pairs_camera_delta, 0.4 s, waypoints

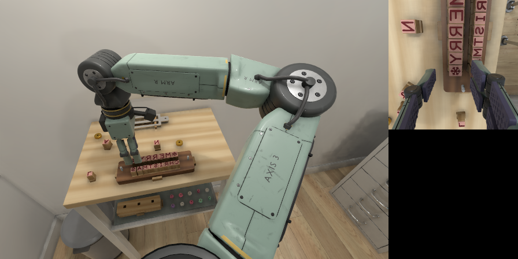R -181 64 516, 0 73 68, 20 67 -71, 49. Base. Camera 477, 0 -73 -68

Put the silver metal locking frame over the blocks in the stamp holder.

position x=+11 y=-26 z=-8 rotation rx=+0.8 ry=+0.0 rz=+0.0 grip=+29 | base forward=+0 left=+0 turn_left=+0.0
